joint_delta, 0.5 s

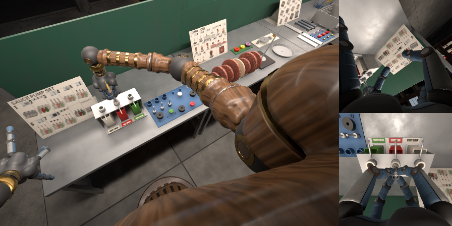R joints 15 66 -80 73 63 -92 8, 760 11 1056, 0 0 -100, 68 74 0, 16, tips 0 -18 179, 19 0 179, 0 18 179, -17 0 179. L joints 100 77 -125 133 9 -46 -23, 570 440 1082, 75 2 -66, -3 100 0, 57, tips 0 39 179, 146 0 158, 0 -38 179, -145 0 158. Torso joints 544. Base. Camera 96 -29 1773, 45 -25 -86, -48 -88 0

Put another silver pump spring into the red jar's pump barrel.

R496477476470486541488485t500502499i496500498m500496498r504500499 L500500500500499500500501t500500500i500500500m500500500r499500500 B500500500
